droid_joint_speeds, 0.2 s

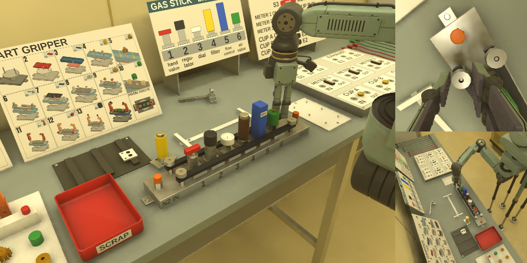R joints 84 108 -81 115 110 -90 -23, 616 -169 77, 0 0 -100, -83 56 0, 28. Torso joints 614. Base. Camera 96 460 526, 69 -47 -55, -58 -81 -4

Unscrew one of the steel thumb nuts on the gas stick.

[0.00, -0.02, 0.03, 0.00, -0.01, -0.04, 2.23, 0.77, -0.007, 0.000, 0.000, 0.00]
